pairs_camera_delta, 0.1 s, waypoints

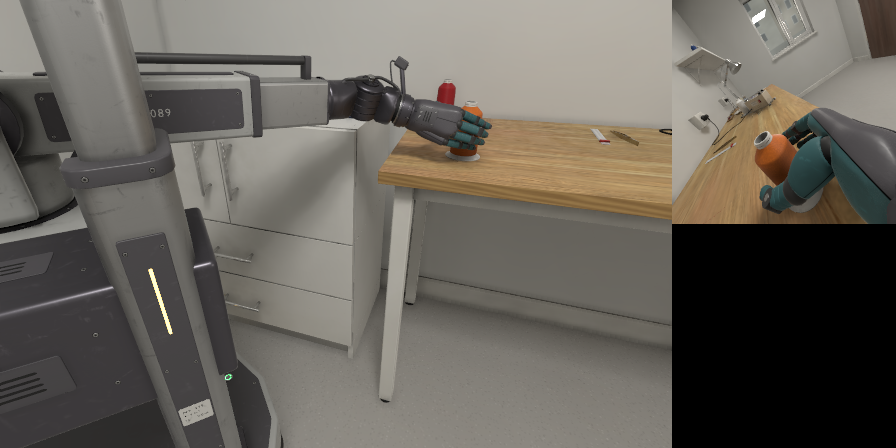R 279 -212 753, 77 4 63, 56 41 -72, 73, tips 15 3 122, 21 90 123, 4 91 123, -13 92 120, -27 88 105. Camera 1013, -1 -87 -49

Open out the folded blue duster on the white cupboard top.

position x=-31 y=-14 z=-31 grip=+3 thumb thumb_x=+0 thumb_y=-1 thumb_z=+0 index index_x=+0 index_y=+2 index_z=+0 middle middle_x=+0 middle_y=+2 middle_z=+0 ring ring_x=+0 ring_y=+1 ring_z=+0 little little_x=-1 little_y=+5 little_z=-2
